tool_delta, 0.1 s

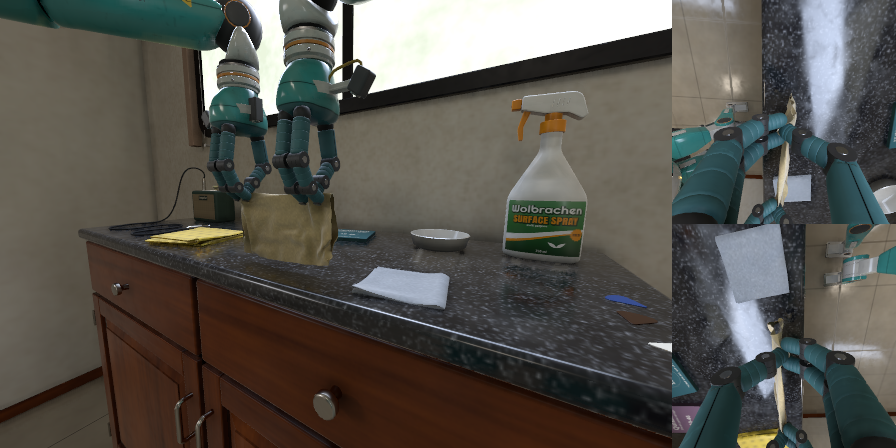R -29 8 330, 1 100 1, -54 1 -84, 0, tips 0 -4 142, 12 5 144, -12 5 144. L -144 7 411, 0 100 0, 54 0 84, 0, tips 0 4 141, 12 -5 145, -12 -6 145. Head 33 8. Camera 941, 0 14 99, 100 0 0

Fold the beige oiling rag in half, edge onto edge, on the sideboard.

R500513503500500500500t500518489i500486493m500484492 L500488502500500500500t500483490i500516492m500517492
